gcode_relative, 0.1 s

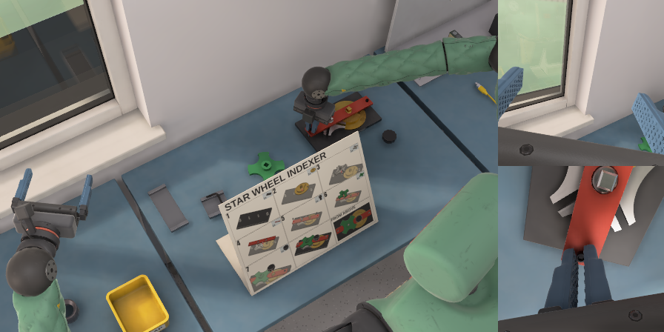R 774 -197 55, 1 0 -100, -87 -49 -1, 8. L 660 534 537, 82 -57 -7, -57 -81 -10, 110. Base. Camera -133 554 1647, 47 -27 -84, -52 -85 -1

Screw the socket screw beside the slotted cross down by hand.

T1 G91 G1 X0.7 Y0.2 Z0.3 A0.1 B0.3 C-11.8 S0.0
